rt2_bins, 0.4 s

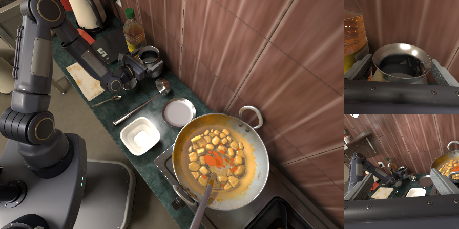R 348 -61 427, 21 97 -7, 92 -22 -33, 110. L 371 609 112, 60 78 -15, 79 -61 0, 110. Camera 520 28 841, -4 39 -92, 100 8 0

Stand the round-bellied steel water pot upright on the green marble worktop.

0 128 128 128 128 128 128 0 97 88 148 128 128 128 1
